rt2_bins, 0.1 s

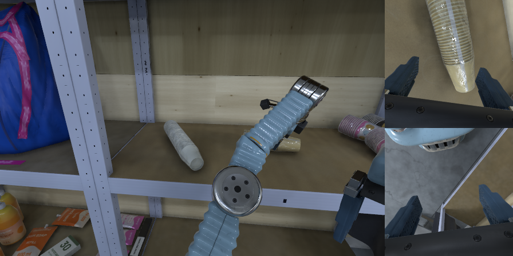R 309 48 145, 0 0 -100, 0 100 0, 94. L 668 377 89, 42 43 -80, 87 6 49, 94. Camera 31 74 367, 58 73 -36, 78 -62 0

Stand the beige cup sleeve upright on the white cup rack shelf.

0 128 128 128 128 128 128 0 130 132 127 123 121 139 0
